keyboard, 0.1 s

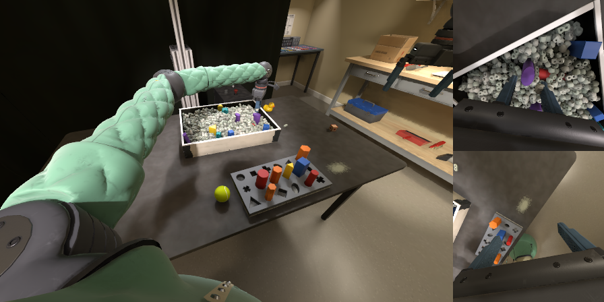R 592 189 493, 0 100 0, 91 0 -41, 110. L 191 439 862, 0 100 0, -39 0 -92, 45. Base. Head 24 42. Camera 588, 0 68 73, 100 1 0

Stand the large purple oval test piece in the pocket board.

L> f2
